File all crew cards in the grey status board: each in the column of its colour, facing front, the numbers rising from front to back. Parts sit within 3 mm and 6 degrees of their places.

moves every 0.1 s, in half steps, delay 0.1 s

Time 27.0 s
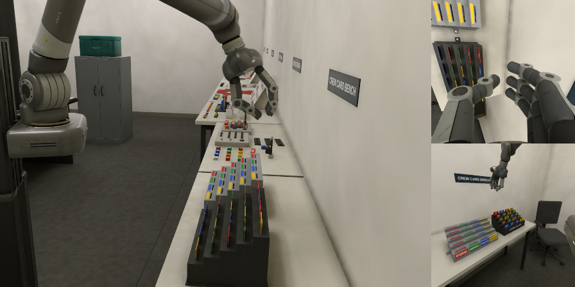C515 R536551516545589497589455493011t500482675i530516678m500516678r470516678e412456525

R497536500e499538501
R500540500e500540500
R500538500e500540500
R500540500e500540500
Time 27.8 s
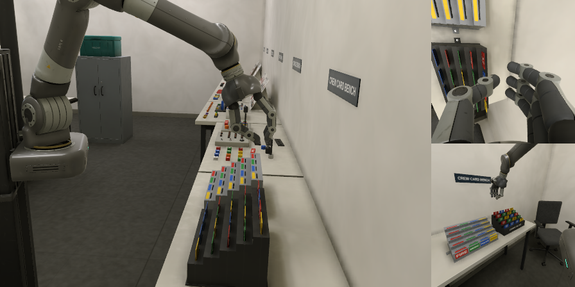C515 R536568516545589497589455493011t500482675i530516678m500516678r470516678e412474525

R500538500e500540500
R500538500e500540500
R500540500e500540500
R500540500e500540500
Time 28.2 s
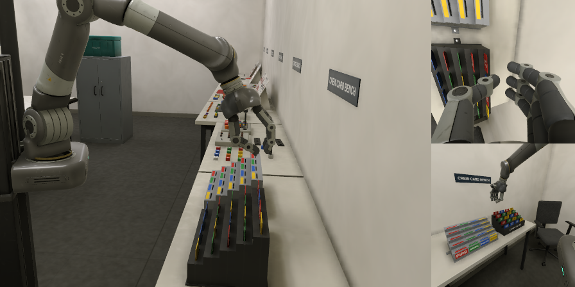C515 R536577516545589497589455493011t500482675i530516678m500516678r470516678e412483525

R500540500e500540500
R500538500e499540501
R499538499e499540501
R500534500e497540500
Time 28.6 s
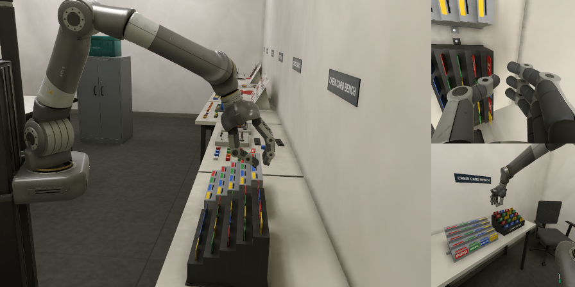C515 R536586516545589497589455493011t500482675i530516678m500516678r470516678e412492525

R500526500e496538501
R500516500e497524500
R500506500
hold
